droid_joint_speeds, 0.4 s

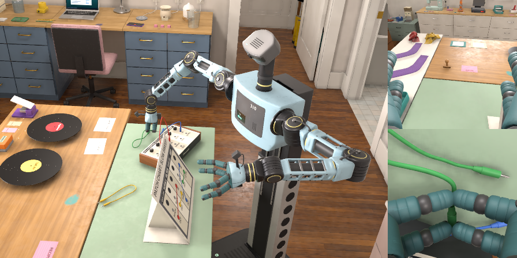R joints 28 93 -73 78 106 -47 102, 286 -616 39, 0 0 -100, -54 -84 0, 0, tips 19 -5 109, 19 7 109, -19 7 108, -19 -8 109. L joints 72 99 -64 119 -61 16 -112, 545 328 487, 88 -45 -15, -45 -89 0, 112, tips 19 66 131, 19 -66 131, -19 -66 131, -19 66 131. Torso joints 781. Base. Camera 1134 1234 1374, -43 -72 -54, -86 50 2

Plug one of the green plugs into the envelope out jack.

[-0.04, -0.05, 0.01, -0.05, 0.00, 0.02, -0.01, 1.00, 0.000, 0.000, 0.000, 0.000, 0.000, 0.000, 0.000, 0.000, 0.000, 0.000, 0.000, 0.000, 0.07, 0.01, -0.10, 0.01, 0.02, -0.02, -0.04, 0.00, 0.000, 0.000, 0.000, 0.000, 0.000, 0.000, 0.000, 0.000, 0.000, 0.000, 0.000, 0.000, 0.019, 0.000, 0.000, 0.000]
